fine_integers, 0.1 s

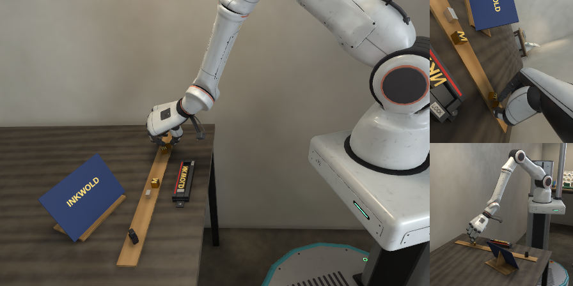R 512 -510 41, -5 -50 -86, 99 -14 3, 5, tips 21 47 176, 22 83 178, 9 62 99, -14 57 88, -30 56 79. Camera 541 451 663, -18 -81 -56, -97 25 -5
51215,-50967,4060,20703,17758,-5273,475,2125,4650,17639,2233,8315,17807,875,6194,9911,-1377,5692,8847,-2980,5634,7933

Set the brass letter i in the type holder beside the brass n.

50852,-49690,6312,20800,17691,-5297,0,2249,6212,17185,2443,6884,17344,875,6194,9511,-1377,5792,8447,-2980,5734,7633
